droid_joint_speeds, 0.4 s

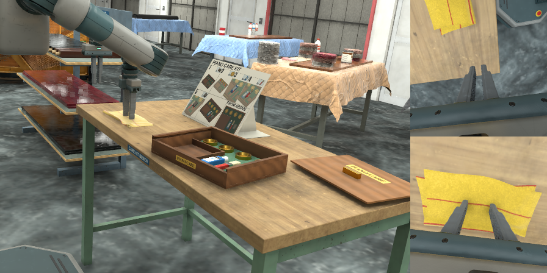R joints 62 0 -89 81 62 -87 82, 529 126 17, 0 0 -100, 0 -100 0, 50. L joints 80 66 -99 124 76 -78 -32, 468 359 128, 0 1 -100, -100 1 0, 13. Torso joints 843. Base. Camera -317 -1676 526, 55 79 -28, 83 -55 9

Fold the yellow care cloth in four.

[-0.02, -0.01, -0.01, -0.04, -0.02, 0.02, -0.02, 0.61, 0.00, 0.00, 0.00, 0.00, 0.00, 0.00, 0.00, 0.90, 0.000, 0.000, 0.000, 0.000]
